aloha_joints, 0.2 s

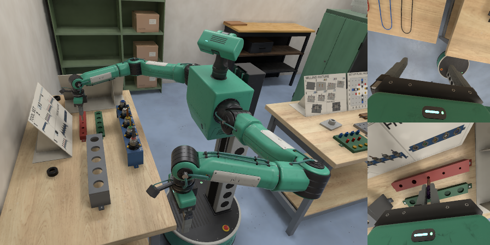R joints 82 46 -87 63 -94 84 -155, 723 -434 104, 0 0 -100, -14 -99 0, 9. L joints 9 99 3 108 103 -98 18, 437 548 306, 0 0 -100, 0 -100 0, 110. Torso joints 631. Base. Camera 640 979 960, -33 -76 -56, -94 34 9
[0.151, 1.733, 0.054, 1.885, 1.789, -1.713, 0.323, 1.00, 1.430, 0.801, -1.523, 1.097, -1.634, 1.470, -2.705, 0.08, 0.631, 0.000, 0.000, 0.000]

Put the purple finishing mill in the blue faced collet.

[0.153, 1.733, 0.054, 1.885, 1.789, -1.715, 0.323, 1.00, 1.493, 0.878, -1.519, 1.228, -1.612, 1.544, -2.672, 0.00, 0.630, 0.000, 0.000, 0.000]
